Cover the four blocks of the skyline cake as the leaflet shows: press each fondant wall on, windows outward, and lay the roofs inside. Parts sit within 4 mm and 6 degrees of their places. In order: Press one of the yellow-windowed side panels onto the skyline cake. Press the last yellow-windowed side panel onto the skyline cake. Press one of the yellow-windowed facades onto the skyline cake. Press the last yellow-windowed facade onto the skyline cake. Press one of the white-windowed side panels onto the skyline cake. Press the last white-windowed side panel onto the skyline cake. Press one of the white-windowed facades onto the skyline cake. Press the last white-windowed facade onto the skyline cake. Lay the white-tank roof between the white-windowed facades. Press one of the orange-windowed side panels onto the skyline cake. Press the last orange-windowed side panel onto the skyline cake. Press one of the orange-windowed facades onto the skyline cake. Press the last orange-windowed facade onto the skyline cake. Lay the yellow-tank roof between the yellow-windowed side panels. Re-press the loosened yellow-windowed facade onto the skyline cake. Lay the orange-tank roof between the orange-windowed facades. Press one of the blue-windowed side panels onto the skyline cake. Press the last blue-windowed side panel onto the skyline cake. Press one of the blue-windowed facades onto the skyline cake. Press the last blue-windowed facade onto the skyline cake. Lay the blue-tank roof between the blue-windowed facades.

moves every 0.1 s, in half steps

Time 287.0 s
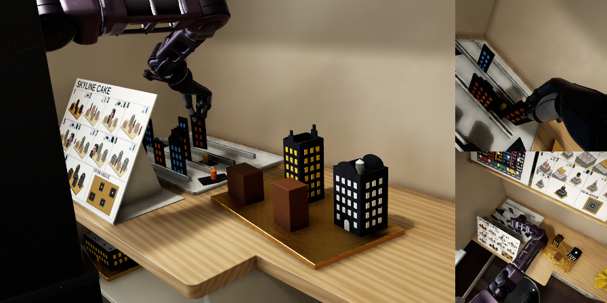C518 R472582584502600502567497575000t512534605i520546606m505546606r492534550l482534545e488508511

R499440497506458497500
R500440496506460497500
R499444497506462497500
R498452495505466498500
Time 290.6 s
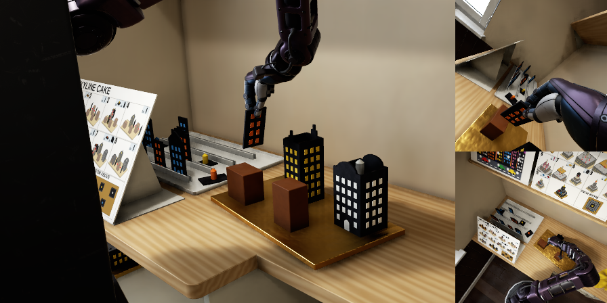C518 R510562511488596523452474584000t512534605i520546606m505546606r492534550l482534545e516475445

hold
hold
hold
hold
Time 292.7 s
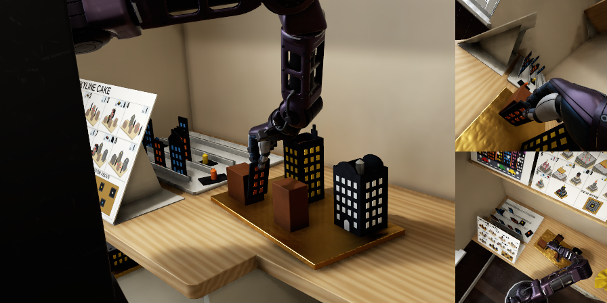C518 R510592510489597523452474584000t512534605i520546606m505546606r492534550l482534545e521498451

hold
hold
hold
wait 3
R493498506
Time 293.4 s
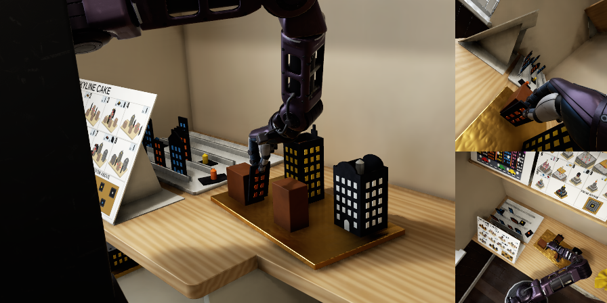C518 R510593510489597523452474584000t512534605i520546606m505546606r492534550l482534545e521499451

R489496511
R486496518
R485498520
R485502520
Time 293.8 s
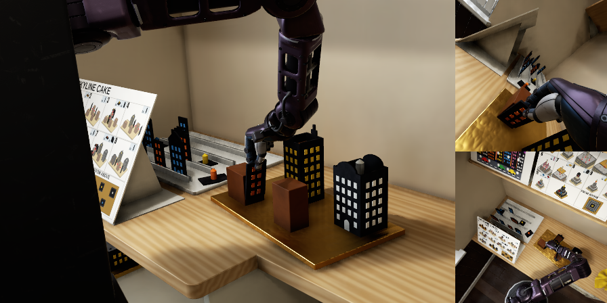C518 R508592513489597523452475584000t512534605i520546606m505546606r492534550l482534545e521499452

R488506517
R492510509
R496512505
R497512501
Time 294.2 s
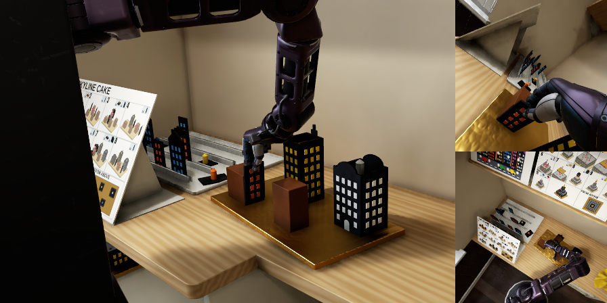C518 R507594515489597523452475584000t512534605i520546606m505547606r492534550l482534545e521501454

R499510502
R497508501
hold
hold
R498498499
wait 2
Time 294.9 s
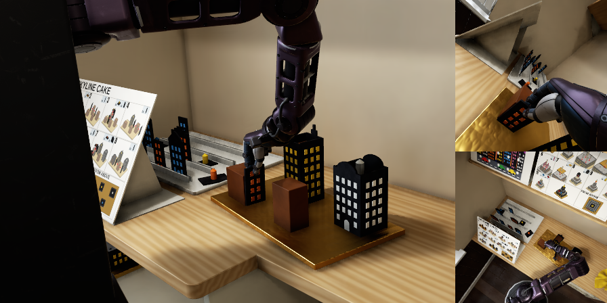C518 R507596515489597523452475584000t512534605i520546606m505547606r492534550l482534545e521502455

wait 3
R495500502
R494500504
R493500506
R493498506
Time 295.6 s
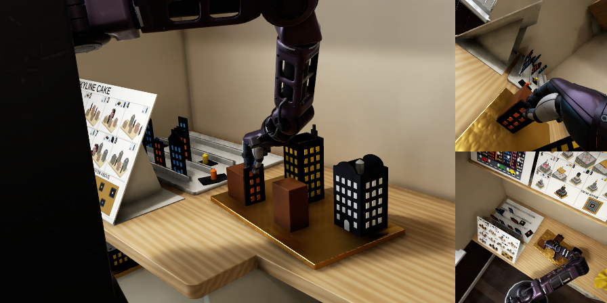C518 R507596516489597523452475584000t512534605i520547606m505547606r492534550l482534545e521502455

hold
R496498505
R495498507
R494498508
hold
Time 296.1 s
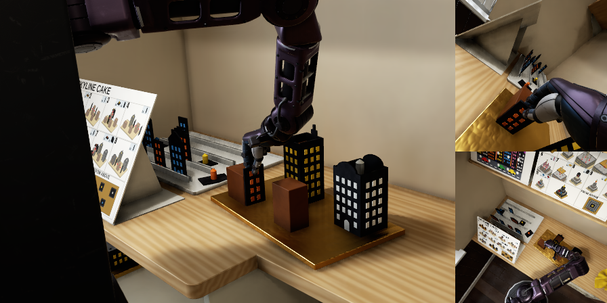C518 R507596516489597523452475584000t512533605i520546605m505546606r492534550l482534545e521502456

Ri500498499r500501499l500500499
R496498505502500501500
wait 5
Rt501505499i500499500m500499500
R494500504t500501500i500501500m500500501
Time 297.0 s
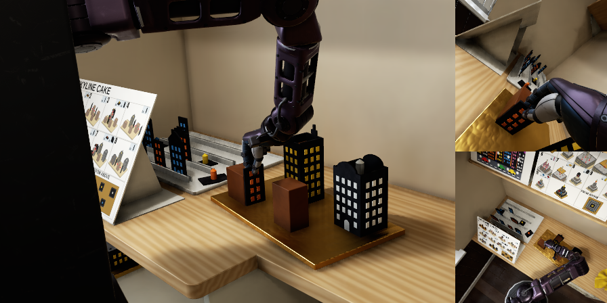C518 R507596516489597524452474584001t513532606i520546605m505546605r492535549l482534545e521503456

R495500502t500498500i500502500m500502500
Rt500497500i500505500m500505500
R497500501t500495499i500505500m500505499r500500501l500500501
Rt500496498m500504500r500499504
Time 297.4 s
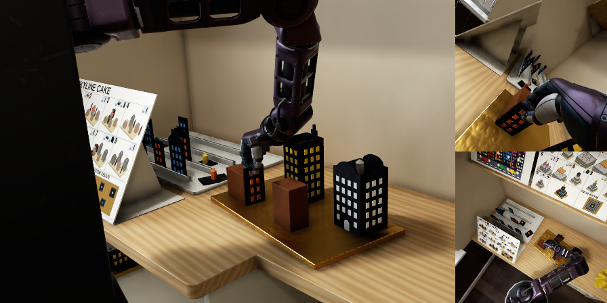C518 R506596517489596524452474584009t512527606i520549605m505549605r492535549l482534545e521503456

Rt500498498l500500501
Rt500497499i500504500m500504500r500499504l500500501
Rt500498500i500503500l500500501
Rt500496500i500506500m500506500l500500501
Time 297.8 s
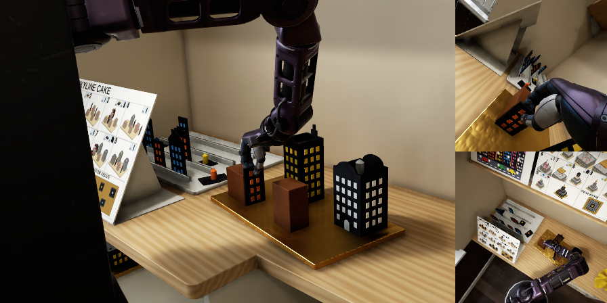C518 R506596517489596524452474584016t512524604i520553605m505553605r492534554l482534546e521503456

Rr500500501l500500501
Rr500500501l500500501
Rl500500501
Rl501499503
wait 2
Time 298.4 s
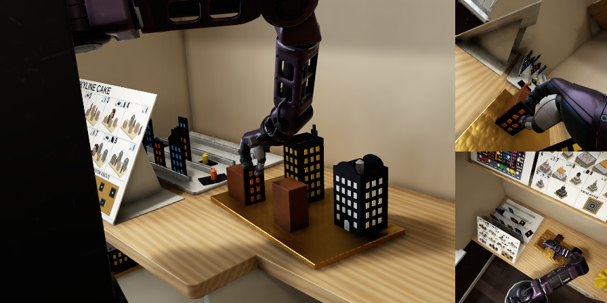C518 R506596516489596524452474584024t512521604i520558605m505558605r492534555l482533550e521503456

hold
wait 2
R497476501t501502500i500499500m500498499
R496452500t501505500i500498500m500497499r500500498l500500498
R496432498498506499500t500501500i500499500m500499500r499500500l500501500
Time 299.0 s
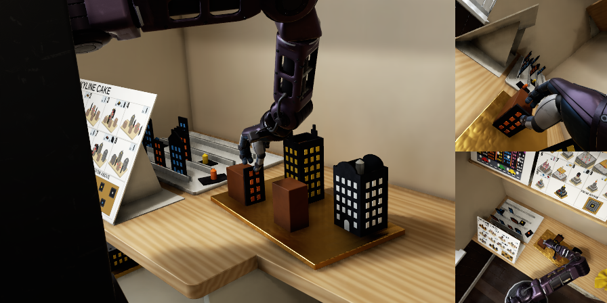C518 R506593517489597524452474584022t513522604i520557605m505557605r492534555l482533550e521500454

R497422497496510498500t500504499i499498499m500498499r500500499l500500499
R499408497493518497500t500498500i500501500m500501500r500500501l500500501
R498398499491522496500t500498501
R497394501491526496500t500497501i500501501
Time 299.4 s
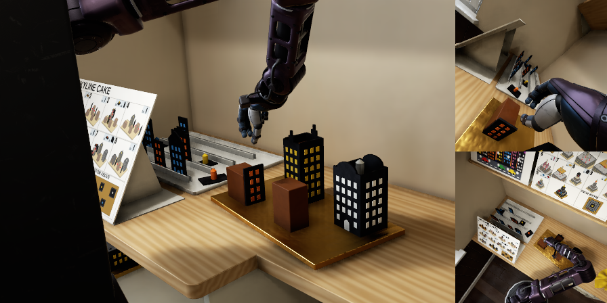C518 R507574516493598520461479590020t513524604i520557605m505556604r492534555l482533550e519485447

R497400501491524496500m500501501
R497412501493522497500
R495426502492520499500
R493442501492520499500
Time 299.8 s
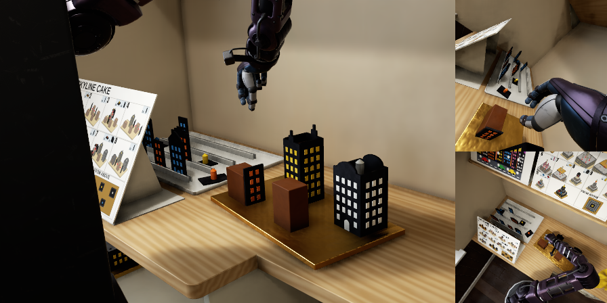C518 R507559516498599516473484595022t513522604i520557606m505557605r492534555l482533550e513469443

R492456499492520499500
R491468496492520499500
R490478493492522499500
R487488490489526500500
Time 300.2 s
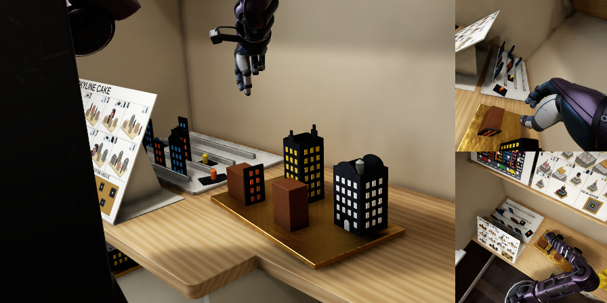C518 R505550515501600510488491599022t513522604i520557606m505557605r492534555l482533550e509462442

R485494485489530500500
R483498484487532501500e504508484
R483500484487532501500e503506493
R486500487487532501500
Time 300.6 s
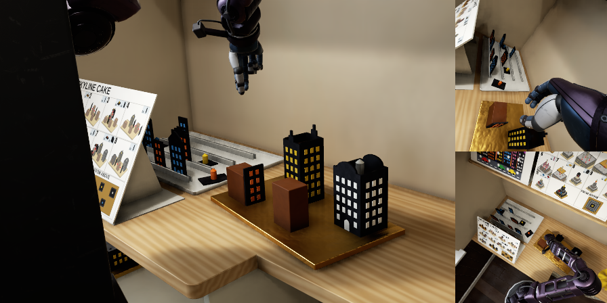C518 R503549512501600501509499600022t513522604i520557606m505557605r492534555l482533550e509463438

R489502491487530501500
R495500496488530503500
R499500497488530503500
R504500502488530503500
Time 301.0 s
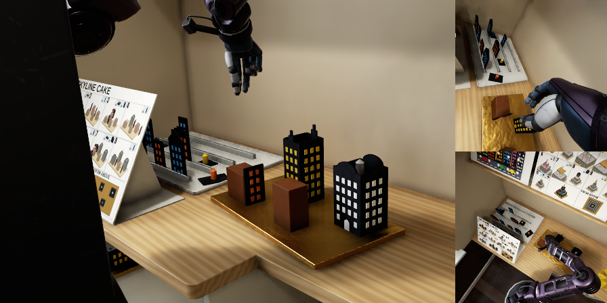C518 R502549510499600493529507595022t513522604i520557606m505557605r492534555l482533550e509463440

R509500504488530503500
R514500508489530506500
R519502510489532506500
R524500515489530506500
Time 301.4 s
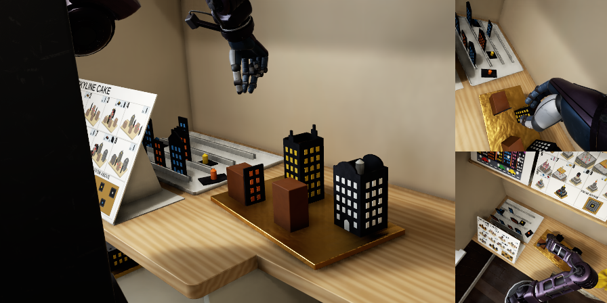C518 R504549512493599486548516586022t513522604i520557606m505557605r492534555l482533550e508461446

R529500519489530506500
R535500524491532507500
R540500528491534507500
R540500528490534509500
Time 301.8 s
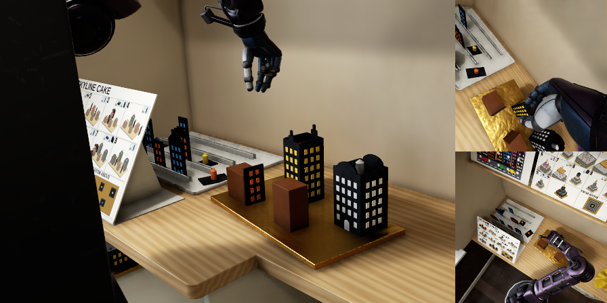C518 R511550516485597481564524573022t513522604i520557606m505557605r492534555l482533550e508462452

R537500526492532509500
R532500522492528508500
R525500517495522507500
R515500511497514503500
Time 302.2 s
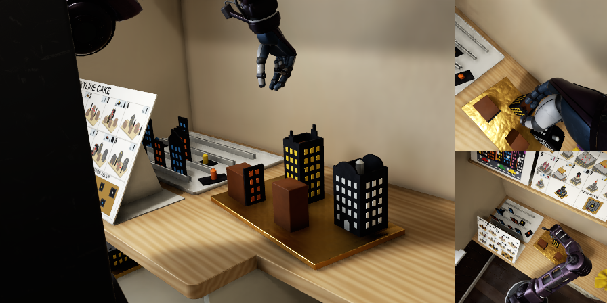C518 R517550521475595479575532558022t513522604i520557606m505557605r492534555l482533550e510465457

hold
hold
hold
B502501500
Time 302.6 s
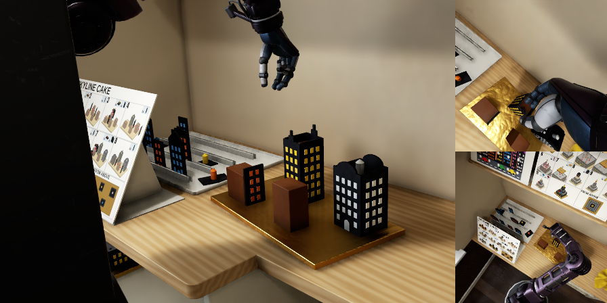C518 R518550521474594480576533556022t513522604i520557606m505557605r492534555l482533550e510466458

B509503501
R495498502500500500500 B519507502
B529511503
B538514505
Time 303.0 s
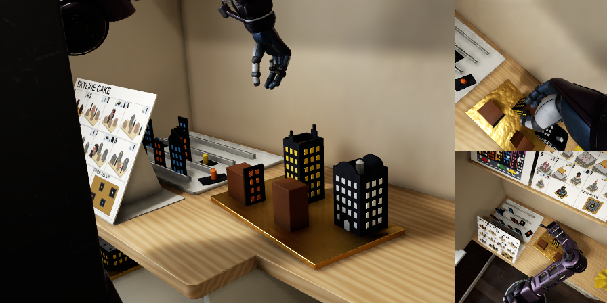C518 R513549527474594480576533556022t513522604i520557606m505557605r492534555l482533550e504466464

R494500504 B547516506
B553519506
B559521506
B561522507
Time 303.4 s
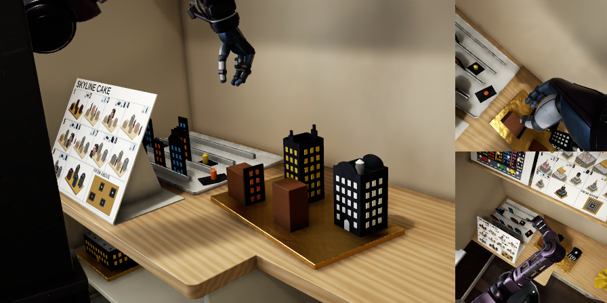C518 R494550545474594479575533558022t513522604i520557606m505557605r492534555l482533550e486466482

B564523508
B566524508
B565524507
B561523507
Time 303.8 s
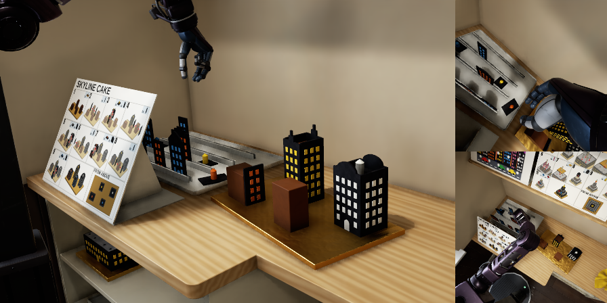C518 R470550567475594479573533559022t513522604i520557606m505557605r492534555l482533550e464466503

B557521507
R500498496 B552518506
B545516505
B536513504
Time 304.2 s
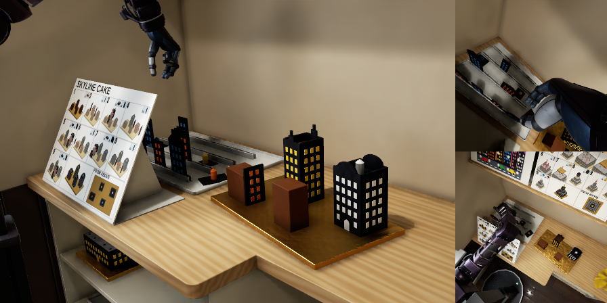C518 R449550585476594478572533561022t513522604i520557606m505557605r492534555l482533550e445466521

B527510503
B517506502
hold
hold
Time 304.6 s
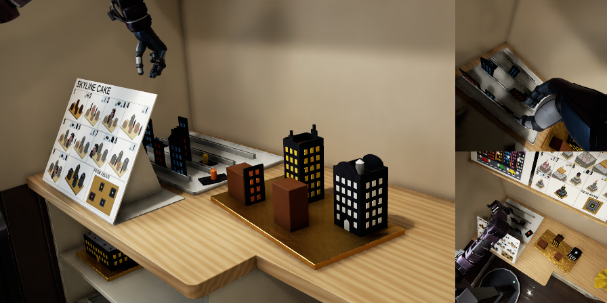C518 R442550591476594478572533561022t513522604i520557606m505557605r492534555l482533550e438466527

hold
hold
hold
hold
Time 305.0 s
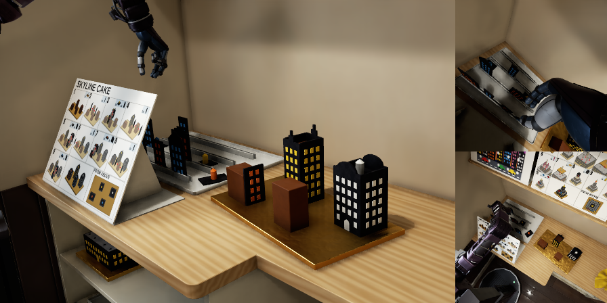C518 R443550590476594478572533561022t513522604i520557606m505557605r492534555l482533550e439466526

hold
hold
hold
hold
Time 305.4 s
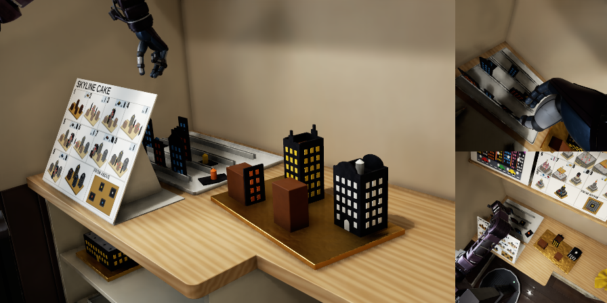C518 R443550591476594478572533561022t513522604i520557606m505557605r492534555l482533550e439466527

hold
R498524499
R498552499
R500584500
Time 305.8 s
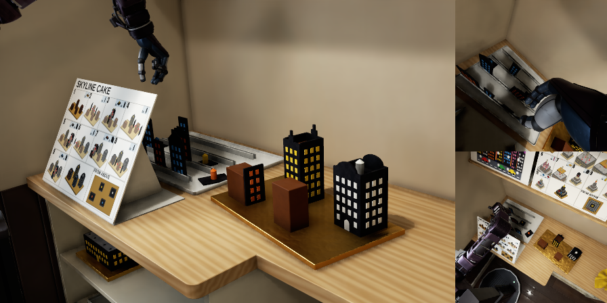C518 R443556590475594478572533561022t513522604i520557606m505557605r492534555l482533550e439468528

R502602501500502500500
R503616499
R502618496
R499610497
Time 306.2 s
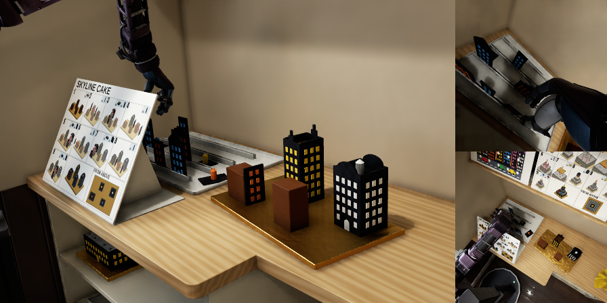C518 R444578590475594478572534560022t513522604i520557606m505557605r492534555l482533550e441478537

R498598499
R498584499
R500568500
R498552499
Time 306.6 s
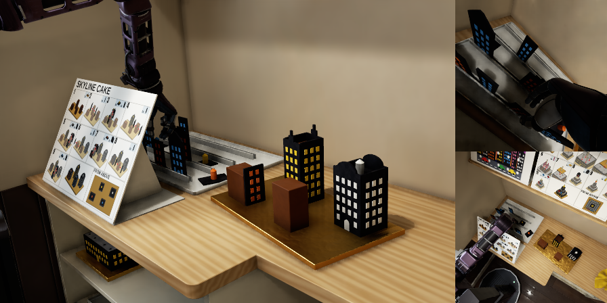C518 R444593590475594478572534560022t513522604i520557606m505557605r492534555l482533550e442490543

R498538499
R496520498
hold
hold
